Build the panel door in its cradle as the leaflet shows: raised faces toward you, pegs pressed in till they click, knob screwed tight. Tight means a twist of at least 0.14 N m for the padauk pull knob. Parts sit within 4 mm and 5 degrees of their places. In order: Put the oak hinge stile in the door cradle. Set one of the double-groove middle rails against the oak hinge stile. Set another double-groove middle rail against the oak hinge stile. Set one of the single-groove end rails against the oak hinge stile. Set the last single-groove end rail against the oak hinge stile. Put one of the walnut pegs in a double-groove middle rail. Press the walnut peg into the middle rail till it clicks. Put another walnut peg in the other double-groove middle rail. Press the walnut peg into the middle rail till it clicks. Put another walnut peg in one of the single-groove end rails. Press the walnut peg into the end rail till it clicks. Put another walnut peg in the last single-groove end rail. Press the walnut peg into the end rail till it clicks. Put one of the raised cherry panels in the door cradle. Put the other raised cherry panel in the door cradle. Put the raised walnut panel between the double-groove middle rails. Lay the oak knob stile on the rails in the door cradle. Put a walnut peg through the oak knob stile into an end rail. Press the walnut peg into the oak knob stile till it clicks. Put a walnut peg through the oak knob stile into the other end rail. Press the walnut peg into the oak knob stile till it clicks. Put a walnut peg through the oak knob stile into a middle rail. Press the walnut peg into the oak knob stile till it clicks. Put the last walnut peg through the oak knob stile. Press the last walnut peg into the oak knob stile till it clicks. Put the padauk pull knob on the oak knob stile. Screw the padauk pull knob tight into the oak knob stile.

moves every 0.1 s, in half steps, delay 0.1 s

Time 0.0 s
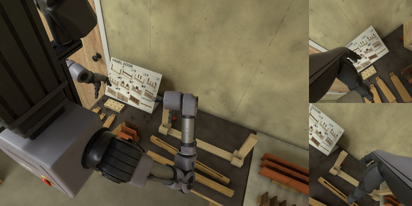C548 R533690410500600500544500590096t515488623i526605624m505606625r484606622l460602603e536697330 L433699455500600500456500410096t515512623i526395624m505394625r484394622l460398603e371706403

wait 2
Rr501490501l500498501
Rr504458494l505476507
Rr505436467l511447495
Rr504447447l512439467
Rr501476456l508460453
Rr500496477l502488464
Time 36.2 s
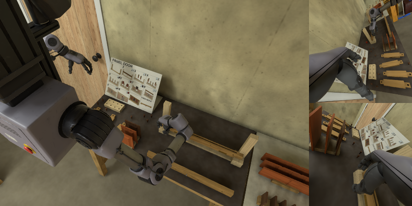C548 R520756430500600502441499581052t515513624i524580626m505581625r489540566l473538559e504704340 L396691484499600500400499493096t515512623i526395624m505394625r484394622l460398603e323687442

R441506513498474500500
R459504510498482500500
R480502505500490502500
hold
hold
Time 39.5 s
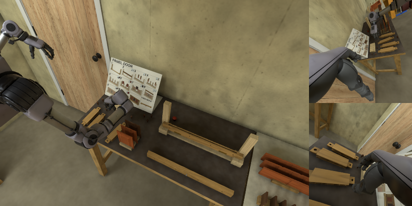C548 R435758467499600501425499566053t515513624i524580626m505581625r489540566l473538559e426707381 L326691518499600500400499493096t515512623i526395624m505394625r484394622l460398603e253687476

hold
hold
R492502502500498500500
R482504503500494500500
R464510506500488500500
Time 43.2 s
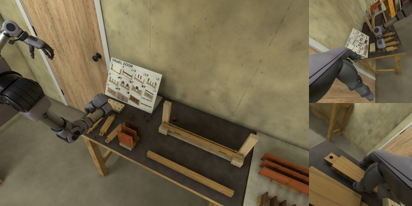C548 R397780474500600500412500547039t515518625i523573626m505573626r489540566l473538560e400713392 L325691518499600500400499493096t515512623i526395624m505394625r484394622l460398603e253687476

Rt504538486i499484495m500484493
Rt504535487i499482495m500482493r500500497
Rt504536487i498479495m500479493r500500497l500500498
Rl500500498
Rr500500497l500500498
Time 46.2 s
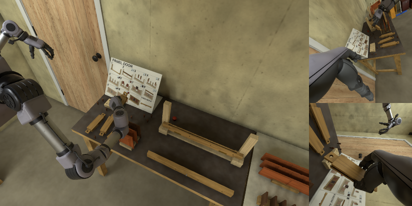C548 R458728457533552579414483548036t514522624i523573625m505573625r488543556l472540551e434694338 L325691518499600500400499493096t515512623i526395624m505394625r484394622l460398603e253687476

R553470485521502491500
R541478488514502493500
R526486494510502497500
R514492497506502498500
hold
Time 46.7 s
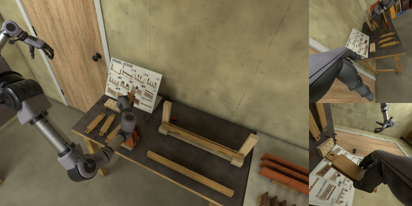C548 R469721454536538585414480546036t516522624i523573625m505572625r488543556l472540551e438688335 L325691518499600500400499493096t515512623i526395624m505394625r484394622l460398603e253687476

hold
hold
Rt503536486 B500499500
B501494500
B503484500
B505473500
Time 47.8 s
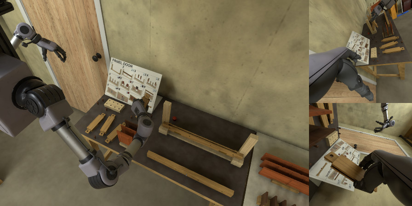C548 R494721447537538585414480547036t515522624i523573625m505572625r488543556l472540551e460688328 L350691511499600500400499493096t515512623i526395624m505394625r484394622l460398603e275687470

B513437500
B513436500
B512437500
B511442500
B510449500
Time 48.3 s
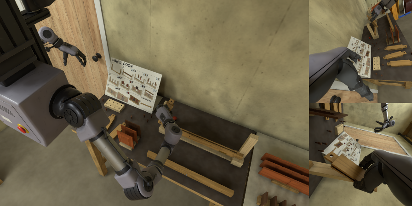C548 R529720438537538585414480547036t515522624i523573625m505572625r488543556l472540551e494688319 L385691502499600500400499493096t515512623i526395624m505394625r484394622l460398603e309687461

B508457499
B506466499
B504476500
B503487500
hold
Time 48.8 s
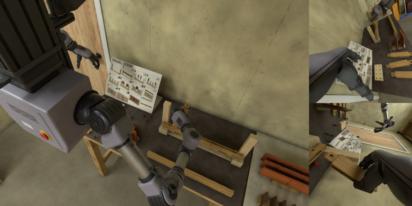C548 R548720432537538585414480547036t515522624i523573625m505572625r488543556l472540551e516688313 L404691496499600500400499493096t515512623i526395624m505394625r484394622l460398603e331687455

hold
hold
hold
hold
hold
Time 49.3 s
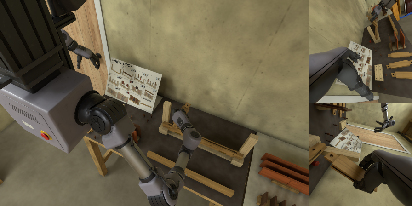C548 R548721432537538585414480547036t515522624i523573625m505572625r488543556l472540551e517688313 L404691496499600500400499493096t515512623i526395624m505394625r484394622l460398603e332687455

R504504498502500500500
R512508497504500498500
R527514492508502496500
R541520486512502495500
R555526479518502493500
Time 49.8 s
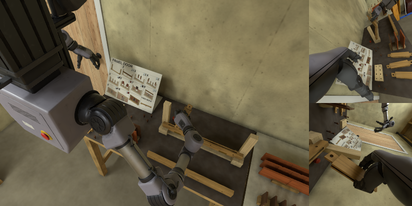C548 R554723430539532586414480546036t515522624i523573625m505572625r488543556l472540551e515690314 L404691496499600500400499493096t515512623i526395624m505394625r484394622l460398603e332687455

R564528476525504491500
R564528476529504490500
R557524479529504490500
R545524485523504491500
R533526490518504493500
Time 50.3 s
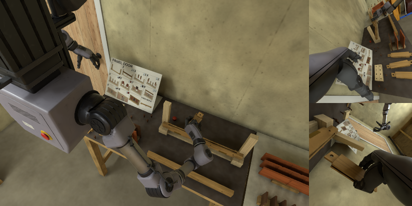C548 R568729425542508590413476543036t515522624i523573625m505572625r488543556l472540551e514696324 L404691496499600500400499493096t515512623i526395624m505394625r484394622l460398603e332687455

R516526495512502495500
R504524500
R498518502502500500500
R496510502
R498504502
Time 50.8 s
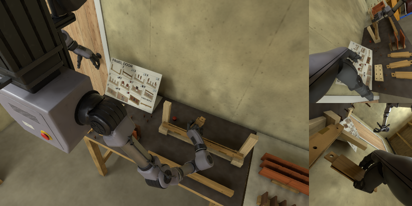C548 R571734424543500590413475542036t515522624i523573625m505572625r488543556l472540551e513701334 L404691496499600500400499493096t515512623i526395624m505394625r484394622l460398603e332687455

hold
hold
hold
R500500500498500500500
R500502500498500498500
R502506500498498498500
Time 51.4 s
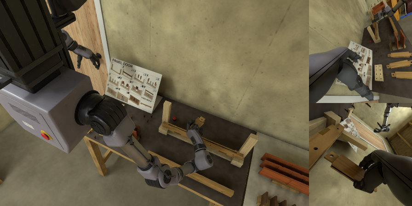C548 R571735424543500590413476542036t515522624i523573625m505572625r488543556l472540551e513701334 L404691496499600500400499493096t515512623i526395624m505394625r484394622l460398603e332687455

R502508502
R500508502
R498510500
R500508500500500498500
R504504500
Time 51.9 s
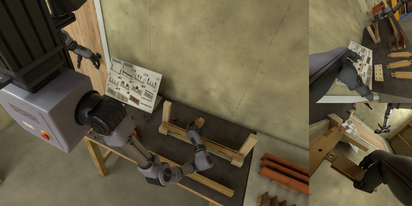C548 R571737424543501590412477542036t515522624i523573625m505572625r488543556l472540551e513701337 L404691496499600500400499493096t515512623i526395624m505394625r484394622l460398603e332687455

R506502498
R506500496
R504500498498500498500
R498500500496500494500
R494500502495500490500
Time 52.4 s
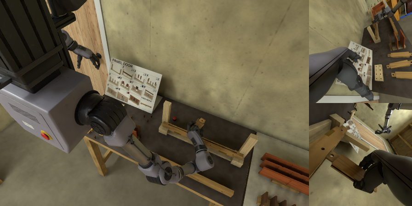C548 R572738424543500590412479542035t515522624i523573625m505572625r488543556l472540551e514701338 L404691496499600500400499493096t515512623i526395624m505394625r484394622l460398603e332687455

R492500504495500490500
R492500504495500490500
R492500504495500490500
R490500503495500490500
R490500505495500490500
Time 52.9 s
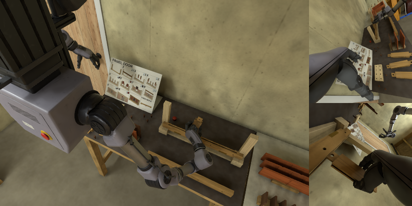C548 R569738425543501590410490543035t516522624i523573625m505572625r488543556l472540551e513701333 L404691496499600500400499493096t515512623i526395624m505394625r484394622l460398603e332687455

R492502504495498490500
R494502504496498492500
R494504504496500492500
R492506504496500494500
R494506504498500494500
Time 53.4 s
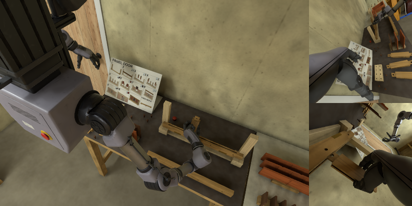C548 R567739426542501591409498542035t516522624i523573625m505572625r488543556l472540551e512701331 L404691496499600500400499493096t515512623i526395624m505394625r484394622l460398603e332687455

R496506504498500496500
R496508502498500498500
R496510500498500498500
R498510500
R500510502
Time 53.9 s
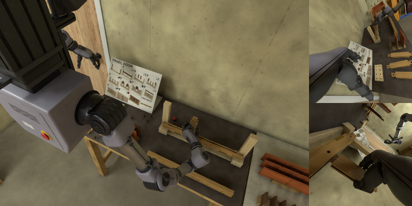C548 R566741426542501591409502542036t515522624i523573625m505572625r488543556l472540551e511701332 L404691496499600500400499493096t515512623i526395624m505394625r484394622l460398603e332687455

R500510502
R500510500
R500508500
R500506500
R500504500
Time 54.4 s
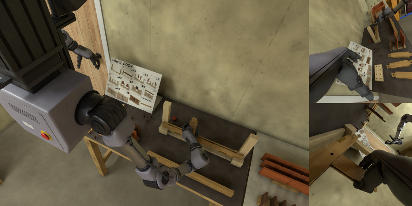C548 R566744427542501591409502542036t515522624i523573625m505573625r488543556l472540551e511702334 L404691496499600500400499493096t515512623i526395624m505394625r484394622l460398603e332687455

hold
hold
R500500500
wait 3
Rt502522494i499487497m500488496
Rt500504500i500498500m500498500
Rt500499500i500501500m500501500
hold
Ri500501500m500501500
Rt500500499i500501500m500501500
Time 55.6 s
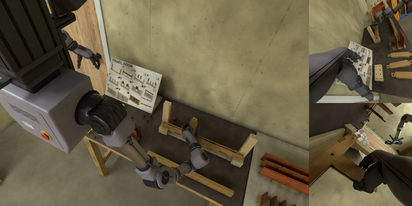C548 R566744427542501591409502542040t515519624i523575626m505574626r488543556l472540551e511702334 L404691496499600500400499493096t515512623i526395624m505394625r484394622l460398603e332687455

Rt500497500i500504500m500504500
Rt500492500i501508500m500508500r500499504l500498503
Rt501491500r500499505l500499504
Rt501495501i500503500m500503500r500500506l500499504
Rt500499501i500499500r500499506l500499505
hold
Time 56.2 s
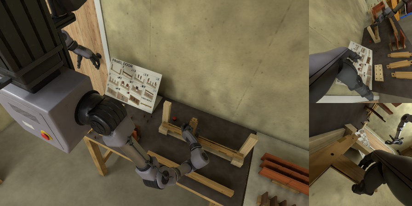C548 R566744427542501591409502542056t515511624i524583626m505582626r488542560l473539554e511702334 L404691496499600500400499493096t515512623i526395624m505394625r484394622l460398603e332687455

R498500498t500501500m500499500r500498504l500499504
R496502492r500499502
R491502483
R486496473502500500500
R480488463506498498500
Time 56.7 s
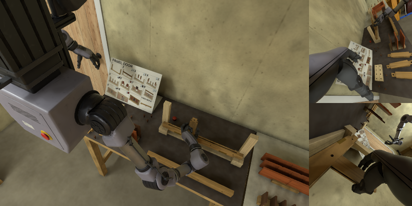C548 R564744424542501591409502542054t515512625i524581626m505581626r489540566l473538559e510702330 L404691496499600500400499493096t515512623i526395624m505394625r484394622l460398603e332687455

R476478459512494495500
R474466458518488493500
R472452460529484492500
R474444462537484490500
R478442465539488490500
